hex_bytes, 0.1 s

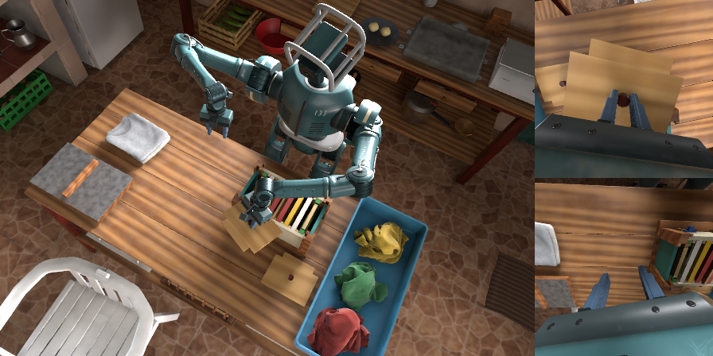R -118 1226 863, -2 100 -8, 97 0 -24, 50. L 17 1314 535, -20 97 -16, -62 0 79, 21. Base. Camera 1548, 5 88 48, 100 -6 0

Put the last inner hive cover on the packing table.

8008008008008008008C08577CC8278387FC72CFF2800800800
